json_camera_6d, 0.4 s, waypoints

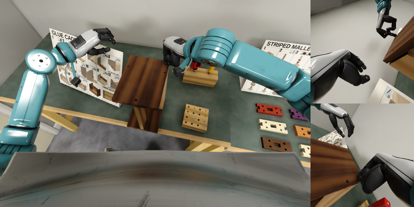R 43 -158 511, -19 28 94, -45 -88 17, 0, tips 21 45 80, 18 45 123, 6 44 74. L -175 -223 517, 42 -25 87, -62 62 48, 21, tips 15 -29 124, 21 -64 126, 4 -65 125. Base. Head 0 62. Camera 1479, 0 -47 -88
{"right": {"position": [0.043, -0.158, 0.511], "rotation": [-0.873, 0.394, -0.287, -0.451, -0.876, 0.168], "gripper": 0.000, "thumb": [0.021, 0.045, 0.080], "index": [0.018, 0.045, 0.123], "middle": [0.006, 0.044, 0.074]}, "left": {"position": [-0.175, -0.223, 0.517], "rotation": [0.662, 0.742, -0.104, -0.619, 0.620, 0.481], "gripper": 0.021, "thumb": [0.015, -0.029, 0.124], "index": [0.021, -0.064, 0.126], "middle": [0.004, -0.065, 0.125]}, "base": [0.000, 0.000, 0.000], "head": [0.000, 1.084]}

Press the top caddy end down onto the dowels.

{"right": {"position": [0.043, -0.145, 0.530], "rotation": [-0.875, 0.394, -0.281, -0.455, -0.867, 0.202], "gripper": 0.000, "thumb": [0.021, 0.045, 0.080], "index": [0.017, 0.051, 0.125], "middle": [0.006, 0.044, 0.074]}, "left": {"position": [-0.175, -0.224, 0.519], "rotation": [0.662, 0.742, -0.106, -0.619, 0.622, 0.480], "gripper": 0.021, "thumb": [0.015, -0.028, 0.125], "index": [0.021, -0.064, 0.126], "middle": [0.004, -0.065, 0.125]}, "base": [0.000, 0.000, 0.000], "head": [0.001, 1.083]}
